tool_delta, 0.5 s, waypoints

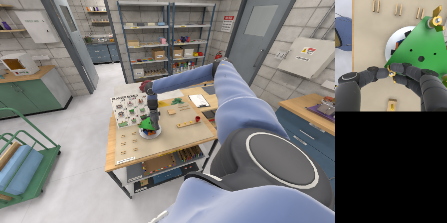R -104 717 633, 0 100 0, -38 0 92, 5, tips 0 -15 158, 15 7 159, -15 18 161. Base. Camera 1706, 0 65 76, 100 0 0

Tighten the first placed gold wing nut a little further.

R497498501500500502505t500497500i500503500m500503500 B500500500
